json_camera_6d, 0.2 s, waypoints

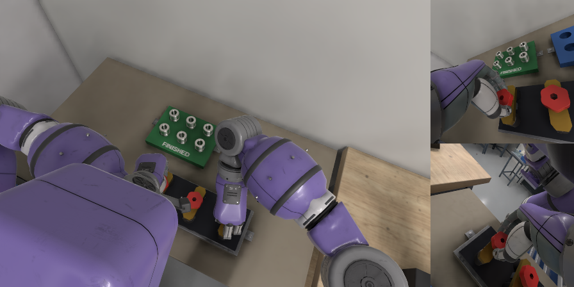R 37 170 604, -7 48 87, -8 87 -49, 33, tips 15 22 124, 24 70 125, 6 71 125, -10 43 56. L -134 95 631, -7 48 88, 5 88 -47, 33, tips 14 -22 124, 24 -69 125, 7 -71 126, -10 -43 56. Camera 709, 7 -48 -87
{"right": {"position": [0.037, 0.170, 0.604], "rotation": [0.994, 0.105, 0.018, -0.083, 0.870, -0.485], "gripper": 0.033, "thumb": [0.015, 0.022, 0.124], "index": [0.024, 0.070, 0.125], "middle": [0.006, 0.071, 0.125], "ring": [-0.010, 0.043, 0.056]}, "left": {"position": [-0.134, 0.095, 0.631], "rotation": [0.996, -0.015, 0.082, 0.052, 0.879, -0.474], "gripper": 0.033, "thumb": [0.014, -0.022, 0.124], "index": [0.024, -0.069, 0.125], "middle": [0.007, -0.071, 0.126], "ring": [-0.010, -0.043, 0.056]}}

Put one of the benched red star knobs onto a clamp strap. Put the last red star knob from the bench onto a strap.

{"right": {"position": [0.037, 0.171, 0.603], "rotation": [0.874, 0.450, -0.181, -0.481, 0.752, -0.451], "gripper": 0.018, "thumb": [0.018, 0.052, 0.115], "index": [0.022, 0.056, 0.122], "middle": [0.006, 0.055, 0.120], "ring": [-0.010, 0.043, 0.056]}, "left": {"position": [-0.137, 0.097, 0.633], "rotation": [0.932, 0.344, -0.119, -0.357, 0.805, -0.474], "gripper": 0.018, "thumb": [0.017, -0.052, 0.114], "index": [0.022, -0.054, 0.121], "middle": [0.005, -0.055, 0.120], "ring": [-0.010, -0.042, 0.057]}}
